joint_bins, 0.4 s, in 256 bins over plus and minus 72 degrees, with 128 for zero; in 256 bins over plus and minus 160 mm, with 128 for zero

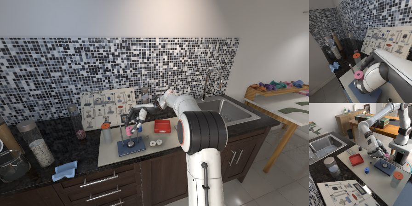R joints 10 26 83 30 93 -73, 639 139 147, -41 59 -69, 82 57 0, 18, tips 22 39 176, 21 94 178, 9 64 89, -14 61 80, -31 60 72. Torso joints 430. Camera 31 136 618, 86 -20 -46, -23 -97 0

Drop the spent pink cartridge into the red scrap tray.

128 125 117 122 138 136 5 128 128 128 128 128 128 128 128 128 128 128 128 128 128 128 128
